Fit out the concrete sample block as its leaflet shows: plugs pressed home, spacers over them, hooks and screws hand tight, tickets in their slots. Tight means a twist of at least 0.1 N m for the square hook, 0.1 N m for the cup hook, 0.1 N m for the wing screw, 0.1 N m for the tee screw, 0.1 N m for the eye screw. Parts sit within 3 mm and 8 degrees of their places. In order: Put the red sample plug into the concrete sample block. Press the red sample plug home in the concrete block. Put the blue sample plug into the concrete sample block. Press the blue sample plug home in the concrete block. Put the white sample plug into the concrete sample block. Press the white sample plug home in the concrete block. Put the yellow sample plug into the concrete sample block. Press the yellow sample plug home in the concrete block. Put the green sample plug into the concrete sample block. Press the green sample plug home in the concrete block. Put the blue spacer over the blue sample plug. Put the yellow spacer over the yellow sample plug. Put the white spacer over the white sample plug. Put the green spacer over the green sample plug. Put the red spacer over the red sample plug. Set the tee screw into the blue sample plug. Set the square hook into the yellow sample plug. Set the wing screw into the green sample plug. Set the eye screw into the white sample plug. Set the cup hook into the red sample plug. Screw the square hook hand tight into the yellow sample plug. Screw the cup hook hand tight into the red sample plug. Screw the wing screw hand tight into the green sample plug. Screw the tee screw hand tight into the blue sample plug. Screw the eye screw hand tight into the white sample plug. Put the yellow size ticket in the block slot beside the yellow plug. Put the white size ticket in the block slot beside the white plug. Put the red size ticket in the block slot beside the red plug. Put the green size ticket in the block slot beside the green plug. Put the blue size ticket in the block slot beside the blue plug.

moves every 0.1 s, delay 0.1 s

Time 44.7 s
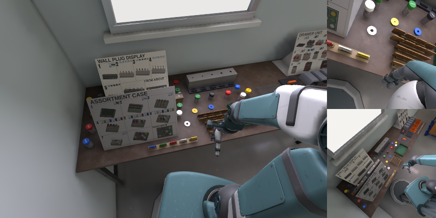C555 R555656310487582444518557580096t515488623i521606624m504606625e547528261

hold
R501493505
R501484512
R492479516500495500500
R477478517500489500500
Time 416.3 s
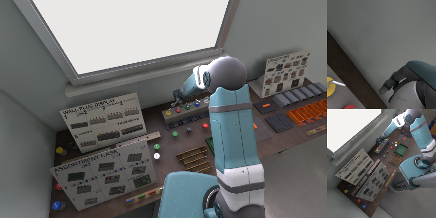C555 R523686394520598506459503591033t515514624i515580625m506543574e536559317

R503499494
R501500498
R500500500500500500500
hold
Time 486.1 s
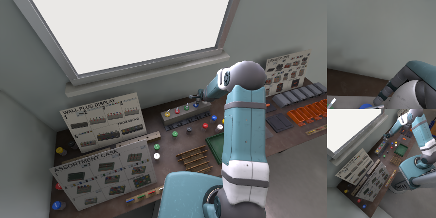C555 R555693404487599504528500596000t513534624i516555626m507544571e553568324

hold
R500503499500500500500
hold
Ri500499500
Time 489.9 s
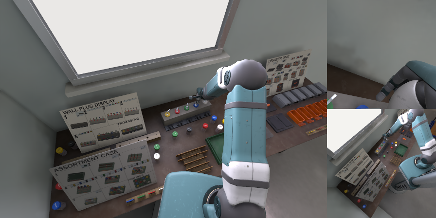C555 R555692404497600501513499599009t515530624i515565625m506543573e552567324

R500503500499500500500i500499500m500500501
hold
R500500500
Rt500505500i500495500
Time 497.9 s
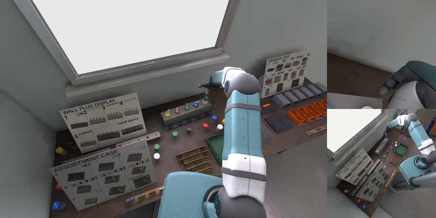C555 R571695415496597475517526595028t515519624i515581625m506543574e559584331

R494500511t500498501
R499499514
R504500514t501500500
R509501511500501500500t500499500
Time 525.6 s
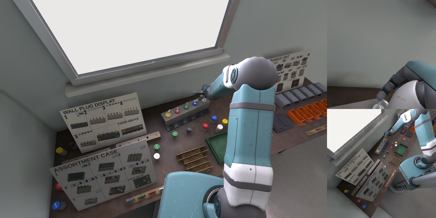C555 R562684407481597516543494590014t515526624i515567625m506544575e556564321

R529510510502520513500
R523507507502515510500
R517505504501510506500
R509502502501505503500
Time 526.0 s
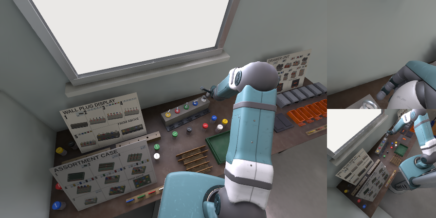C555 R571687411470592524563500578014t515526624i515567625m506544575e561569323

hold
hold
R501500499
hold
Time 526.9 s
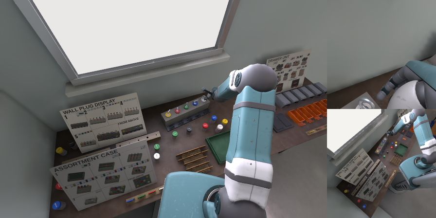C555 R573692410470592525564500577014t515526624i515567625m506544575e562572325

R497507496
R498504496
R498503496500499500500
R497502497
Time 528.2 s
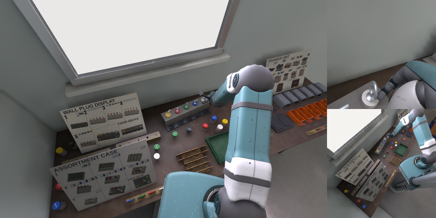C555 R569695406470592525563500578015t515526624i515568625m506544575e560572325

hold
hold
hold
Ri500498500
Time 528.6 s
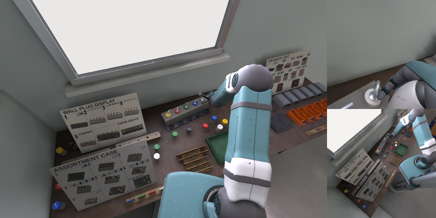C555 R568695406470592525562500578015t515526624i515568625m506544575e560572325

hold
R499500499
hold
R499500500
Ri500498500
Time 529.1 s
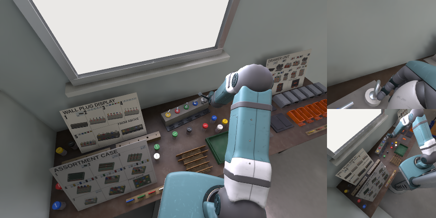C555 R568695406470592525562500578014t515526624i515567626m506544575e560572325

hold
hold
R502491498
R504482497499500499500
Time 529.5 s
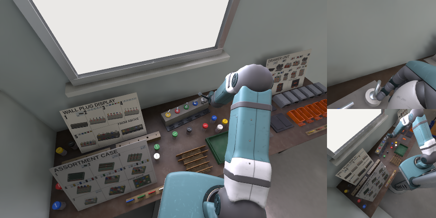C555 R568694406470592525562500578014t515526624i515566626m506544575e560571324

R503479500499496496500i500500499
R500482504498490492500i500501500
R499489506497485487500
R499495507497481484500
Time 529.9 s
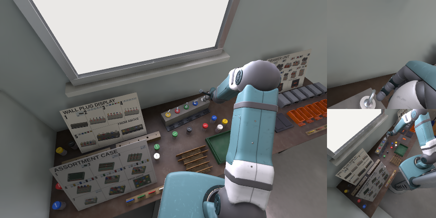C555 R569687406478596518551495586014t515526624i515567626m506544575e559566321

R499498507497479482500
R499499507497479482500
R499499506497479483500
R499499506497479483500
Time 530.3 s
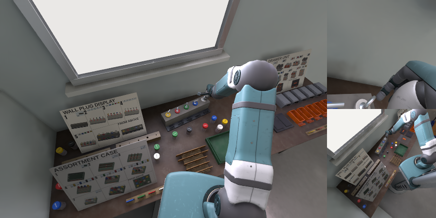C555 R569686409500600510519490598014t515526624i515567626m506544575e558567322

R499500506497479482500
R499500506497479483500
R499499505497480483500
R499499504498481484500
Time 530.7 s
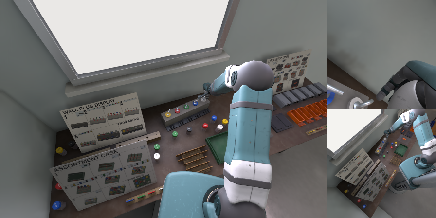C555 R570686411524597509486495599014t515526624i515567626m506544575e557568323

R500500503498485487500
R500500501499490491500
R500500500499495496500
hold
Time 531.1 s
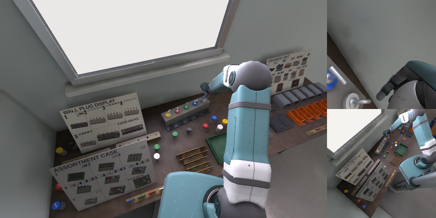C555 R570686412536593512469500595014t515526624i515567626m506544575e556568324

R500500500500500500500
hold
R500501501i500499500
R498504503501497498500t500503499i500496499m500500498
R495509506502495496500t500503500i500498500m500499500
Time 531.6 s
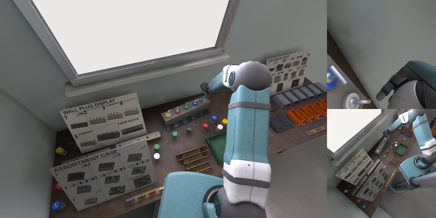C555 R570686413537592513467500594013t515527624i515566625m506544574e556569324

R496512505501496497500i500497500m500500499
R498512502t500501500i500498500m500500498
R499507500i499500500m500500501
R500503500i500501500
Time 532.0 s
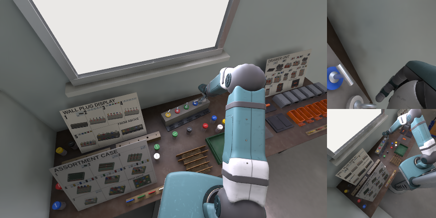C555 R569691414539591515464500593009t515529624i515563625m506543573e555573326

Ri500501500
hold
hold
hold
R500499500
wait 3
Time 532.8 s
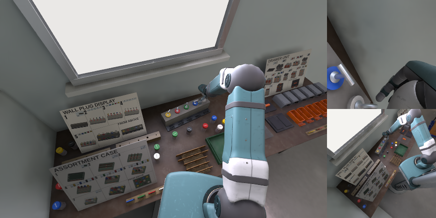C555 R569691414539591515464500593009t515529624i515564625m506543575e555573326

Rt500504500i500495500
hold
Ri501495500
Rt500503500i501494500
Rt500503500
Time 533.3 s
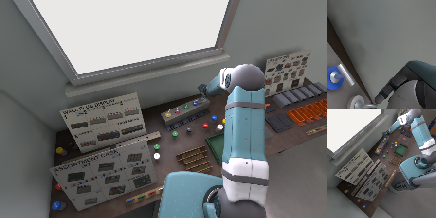C555 R569691414539591515464500593003t515533624i516558626m506543575e555573326

Ri500499500
Rt500501500i500497499m500500499
Rm500500497
Rt500502500i501495499
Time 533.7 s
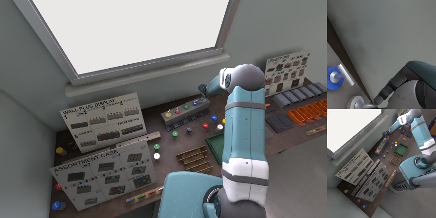C555 R569691415539591515464500593001t515534624i516557626m506543573e555573326

Rt500503499m500500497
hold
Ri500497499
R501500501499504504500
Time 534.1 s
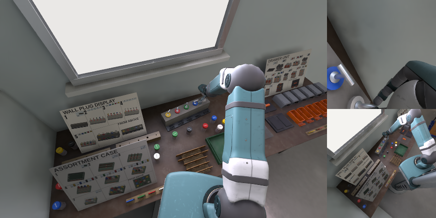C555 R569691415539591515464500593000t515534624i516556626m506543571e555573326

R502500502497511510500
R503500502496516513500
R503500501497517514500
R503500501498517513500
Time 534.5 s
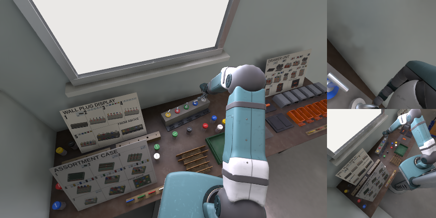C555 R570691415524597504484500599000t515534624i516555626m506543571e557573327

R503501501499517513500
R503501501499517513500
R503502500500517512500
R503502499501517512500
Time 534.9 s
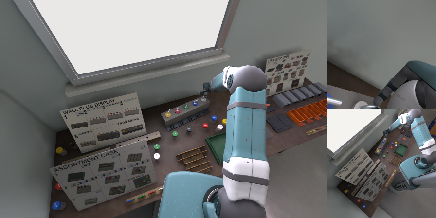C555 R570691415505600500510500600000t514534624i516555626m506543571e558574327

R502501498502517512500
R502501498503517512500
R503501498504517512500
R503501499505517512500t502503500
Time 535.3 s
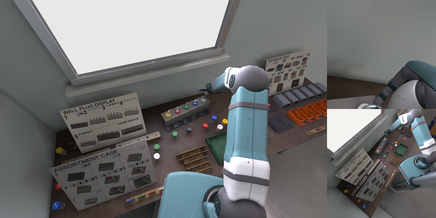C555 R570691415487599505536500593000t514534624i516555626m506543571e559574326

R503501499506517512500
R503502498507517512500
R503502497508517512500
R502501497506512509500
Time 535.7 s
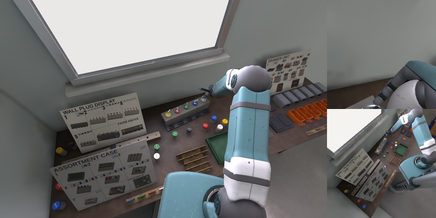C555 R571692414473594521559499581000t516535624i516555626m506543571e560574326

R501500499503505504500
hold
R500500500500500500500
hold
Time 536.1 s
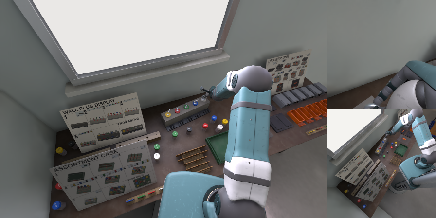C555 R571692414470592524562500578000t516535624i516555626m506543571e561574326

R500500500t500501500i500499500
Rt500499500i500501500
Rt500498500i500502500
Rt500496500i499504500
Rt500489500i499513500m500500501
Rt500479500i499523500m500500502
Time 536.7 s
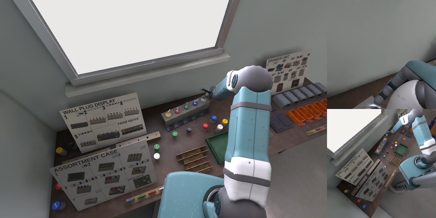C555 R571692414470592524562500578007t516530625i516560626m506543571e561574326

Rt500483500m500500502
Rm500500502
Rt499497500m500500502
hold
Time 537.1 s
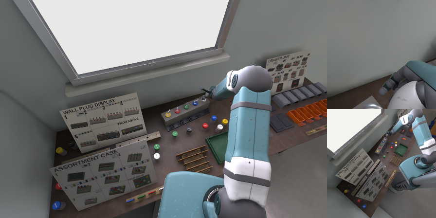C555 R571692414470592524562500578034t515513625i515580626m506543574e561574326

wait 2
R500494500499499500500
R500485500498498499500
R500483501494494496500
R499489502489487492500
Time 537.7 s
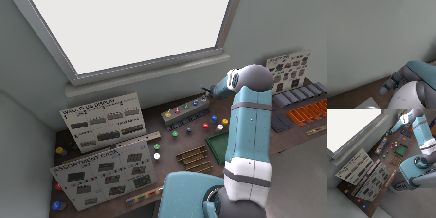C555 R571688414471593521560501580034t515513625i515580626m506543574e560570324

R499494503486483490500
R500496502484481490500
R499496501484480491500
R499496500485480492500
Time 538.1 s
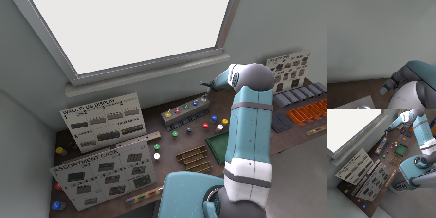C555 R571685414483598494539512591034t515513625i515580626m506543574e559572325

R499498501488482494500
R500499501492487496500
R500499500495492498500
hold
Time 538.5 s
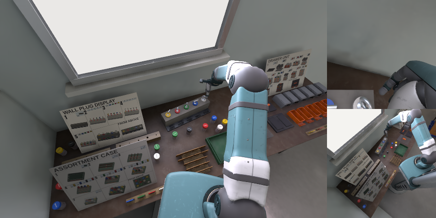C555 R571685413495597476518525595034t515513625i515580626m506543574e559576327

hold
R500501501
R498506506500500500500
R496511511500499500500
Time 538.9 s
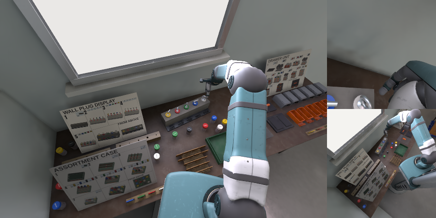C555 R571685414496597475517526595034t515513625i515580626m506543574e559577328

R495516514
R495518515500499500500
R497520509
R498520503
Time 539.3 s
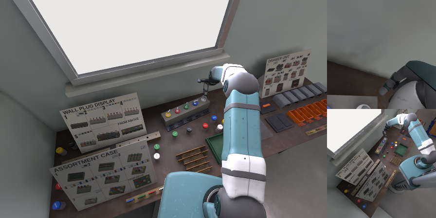C555 R569692420496596474515526595034t515513625i515580626m506543574e558587332

R498514501
R497506503501499500500
R496501504
R496499506
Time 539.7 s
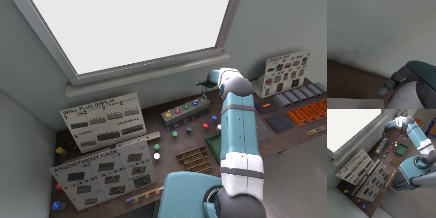C555 R568697421496597474515526595034t515513625i515580626m506543574e558591333

R497499508500499500500
R498500510
R501500510
R504499509
